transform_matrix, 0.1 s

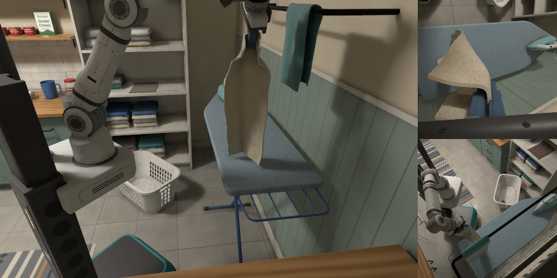R 434 -428 1356, 40 29 -87, 60 64 49, 3. Camera -325 -847 1481, 69 53 -48, 61 -79 0
matrix: -0.696 0.597 0.399 0.434 0.714 0.635 0.294 -0.428 -0.077 0.490 -0.869 1.356; gripper: 0.003

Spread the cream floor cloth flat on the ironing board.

matrix: -0.699 0.610 0.374 0.393 0.708 0.663 0.242 -0.466 -0.100 0.433 -0.896 1.356; gripper: 0.001
